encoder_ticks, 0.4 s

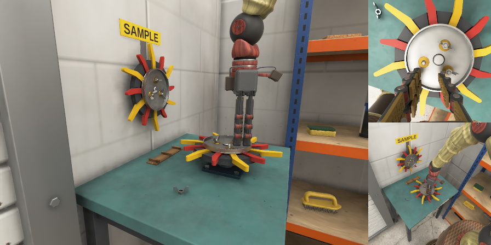R joints 21 16 40 97 0 27 -39, 496 -180 108, 0 0 -100, 31 -95 0, 35. Torso joints 317. Base. Camera 430 372 260, 39 -90 -21, -92 -40 0
2289,2227,2503,3149,2046,2360,1605,35,317,0,0,2048

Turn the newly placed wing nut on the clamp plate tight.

2304,2266,2478,3093,2052,2402,1585,35,317,0,0,2048
